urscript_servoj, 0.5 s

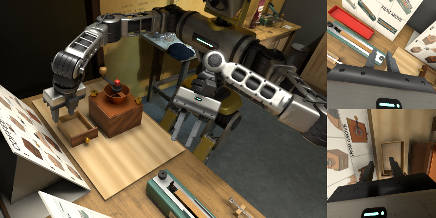R joints 87 10 -87 48 -105 97 122, 591 -143 98, 2 -23 -97, -100 -8 0, 44. L joints 91 53 -79 129 -125 101 89, 462 225 215, 63 23 -74, 34 -94 1, 28. Torso joints 380. Base. Camera 854 452 643, -63 -49 -61, -70 70 16
servoj([1.5257, 0.1780, -1.5213, 0.8391, -1.8333, 1.6966, 2.1379]) # right
rq_move(154) # right
servoj([1.5934, 0.9312, -1.3748, 2.2479, -2.1734, 1.7547, 1.5491]) # left
rq_move(190) # left
set_torso([0.380])
set_base([0.000, 0.000, 0.0000])

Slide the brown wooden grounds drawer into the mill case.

servoj([1.5049, 0.1555, -1.5116, 0.7757, -1.8255, 1.6883, 2.2128]) # right
set_base([0.000, 0.000, -0.0002])
